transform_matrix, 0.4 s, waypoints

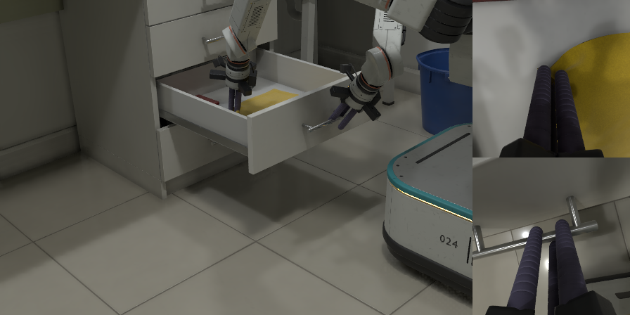R 415 164 41, 59 0 -81, 41 -87 29, 21. L 729 257 19, 28 -13 -95, 16 -97 18, 8. Camera -686 1483 789, 68 -58 -45, -67 -74 -4
right matrix: 0.699 0.405 0.589 0.415 0.501 -0.866 0.002 0.164 0.511 0.294 -0.808 0.041; gripper: 0.021
left matrix: 0.947 0.162 0.277 0.729 0.205 -0.970 -0.134 0.257 0.247 0.183 -0.951 0.019; gripper: 0.008

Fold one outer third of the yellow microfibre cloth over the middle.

right matrix: 0.701 0.402 0.589 0.415 0.500 -0.866 -0.003 0.163 0.509 0.297 -0.808 0.040; gripper: 0.000
left matrix: 0.938 0.162 0.307 0.709 0.157 -0.987 0.041 0.239 0.309 0.009 -0.951 0.052; gripper: 0.004
